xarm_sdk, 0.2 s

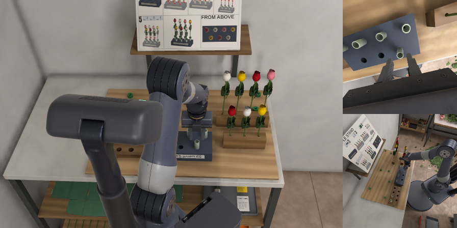R 237 -349 931, 0 0 -100, -71 -71 0, 34. Base. Camera -423 293 2014, 54 -43 -72, -66 -75 -5
arm.set_servo_cartesian([237.3, -349.4, 931.4, 179.9, 0.1, -45.0])
arm.set_gripper_position(260)
base.move(0.0, 0.0, 0.0)

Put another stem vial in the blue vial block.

arm.set_servo_cartesian([247.9, -342.1, 931.1, 180.0, 0.2, -45.0])
